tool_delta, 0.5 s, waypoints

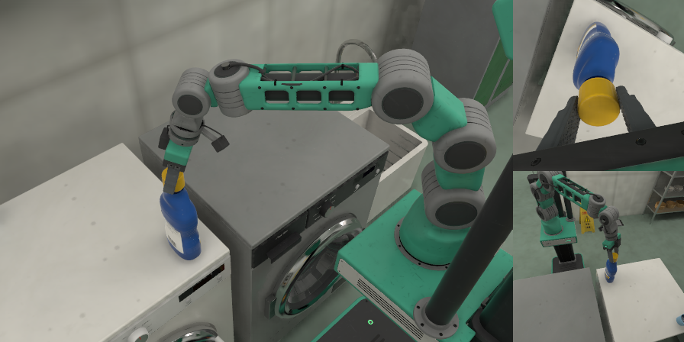R -180 809 733, -27 96 4, -15 0 -99, 49. Camera 1074, 1 73 68, 100 -1 0

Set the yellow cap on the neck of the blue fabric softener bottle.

R504500513500500500480
